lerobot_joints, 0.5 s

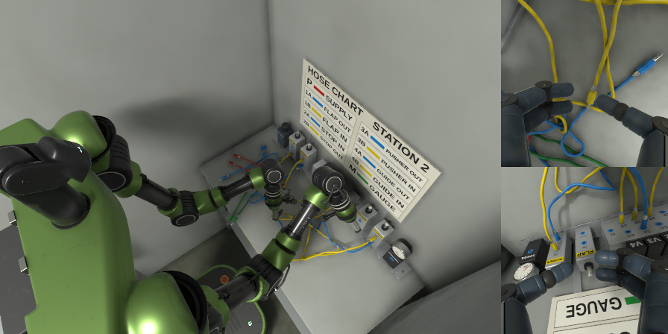R joints -16 26 93 -45 -113 -78, 643 -148 227, 33 0 -94, 16 99 5, 23, tips 0 -21 129, 12 20 130, -12 20 131. L joints -14 9 93 29 -111 53, 523 66 74, 30 -4 -95, -79 -57 -22, 25, tips 0 22 130, 12 -20 131, -12 -20 131. Torso joints 707. Base. Camera 212 -380 1277, 22 48 -85, 83 -54 -10
{"right_j1.pos": -16.0, "right_j2.pos": 26.4, "right_j3.pos": 92.6, "right_j4.pos": -45.3, "right_j5.pos": -113.3, "right_j6.pos": -78.0, "right_grip.pos": 19, "right_thumb_x.pos": 0.0, "right_thumb_y.pos": -20.9, "right_thumb_z.pos": 129.2, "right_index_x.pos": 11.5, "right_index_y.pos": 19.5, "right_index_z.pos": 130.3, "right_middle_x.pos": -11.5, "right_middle_y.pos": 19.7, "right_middle_z.pos": 130.5, "left_j1.pos": -13.8, "left_j2.pos": 9.5, "left_j3.pos": 93.2, "left_j4.pos": 29.1, "left_j5.pos": -111.1, "left_j6.pos": 52.7, "left_grip.pos": 20, "left_thumb_x.pos": 0.0, "left_thumb_y.pos": 21.6, "left_thumb_z.pos": 129.9, "left_index_x.pos": 11.5, "left_index_y.pos": -20.0, "left_index_z.pos": 131.0, "left_middle_x.pos": -11.5, "left_middle_y.pos": -20.1, "left_middle_z.pos": 130.6, "t1.pos": 706.8, "forward.pos": 0.0, "left.pos": 0.0, "turn_left.pos": 0.0}

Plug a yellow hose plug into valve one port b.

{"right_j1.pos": -16.0, "right_j2.pos": 26.4, "right_j3.pos": 92.6, "right_j4.pos": -45.2, "right_j5.pos": -113.3, "right_j6.pos": -78.0, "right_grip.pos": 18, "right_thumb_x.pos": 0.0, "right_thumb_y.pos": -20.8, "right_thumb_z.pos": 129.1, "right_index_x.pos": 11.5, "right_index_y.pos": 19.6, "right_index_z.pos": 130.2, "right_middle_x.pos": -11.5, "right_middle_y.pos": 19.8, "right_middle_z.pos": 130.4, "left_j1.pos": -13.4, "left_j2.pos": 12.2, "left_j3.pos": 83.3, "left_j4.pos": 27.2, "left_j5.pos": -113.5, "left_j6.pos": 41.4, "left_grip.pos": 18, "left_thumb_x.pos": 0.0, "left_thumb_y.pos": 20.6, "left_thumb_z.pos": 129.9, "left_index_x.pos": 11.5, "left_index_y.pos": -19.0, "left_index_z.pos": 131.1, "left_middle_x.pos": -11.5, "left_middle_y.pos": -19.2, "left_middle_z.pos": 130.6, "t1.pos": 706.8, "forward.pos": 0.0, "left.pos": 0.0, "turn_left.pos": 0.0}
